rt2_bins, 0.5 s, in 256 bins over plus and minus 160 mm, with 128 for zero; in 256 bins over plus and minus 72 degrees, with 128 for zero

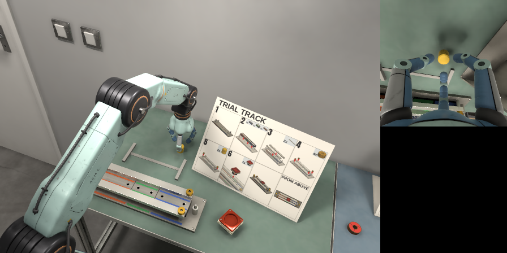R 608 -105 53, 0 0 -100, -30 -96 0, 44, tips 0 -30 146, 26 15 147, -26 16 147. Base. Camera -194 -376 1011, 67 20 -71, 34 -94 6

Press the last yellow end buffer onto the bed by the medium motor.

0 128 130 116 128 128 128 175 128 128 128 128 128 128 128 128 128 128 128 128
